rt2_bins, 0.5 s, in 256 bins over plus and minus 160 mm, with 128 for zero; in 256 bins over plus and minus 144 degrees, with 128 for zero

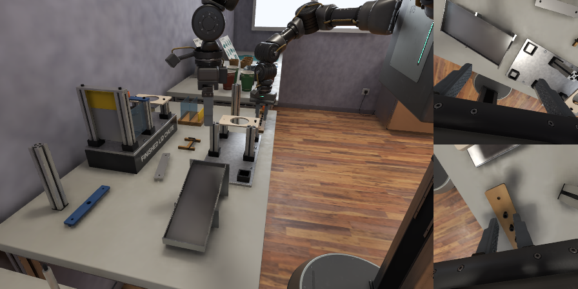R 511 -366 859, 0 0 -100, 99 -11 0, 26. L 586 165 1067, 0 0 -100, 30 -95 0, 110. Base. Camera 385 748 1301, 26 -84 -47, -95 -30 1

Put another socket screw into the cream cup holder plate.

0 128 128 112 128 128 128 195 128 128 128 128 128 128 0 128 128 128
